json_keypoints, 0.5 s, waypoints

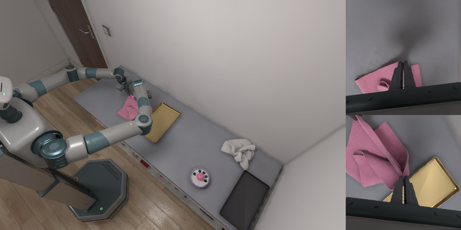R 712 -111 106, 10 0 -100, 69 -72 7, 5. L 723 113 73, 12 0 -99, 99 -7 12, 4. Base. Camera 171 -857 1283, 42 37 -83, 64 -77 -1
{"right": {"points": [700.1, -111.4, 225.3, 703.0, -102.1, 105.0, 720.3, -120.1, 106.7]}, "left": {"points": [708.3, 113.4, 191.9, 735.0, 112.2, 74.3, 711.0, 113.8, 71.3]}, "base": [0.0, 0.0, 0.000]}

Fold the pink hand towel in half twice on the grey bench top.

{"right": {"points": [715.3, -79.3, 212.9, 717.4, -74.2, 92.5, 739.0, -85.1, 94.8]}, "left": {"points": [721.9, 161.6, 191.1, 750.0, 160.3, 73.8, 727.9, 161.1, 70.7]}, "base": [0.2, 0.0, 0.000]}
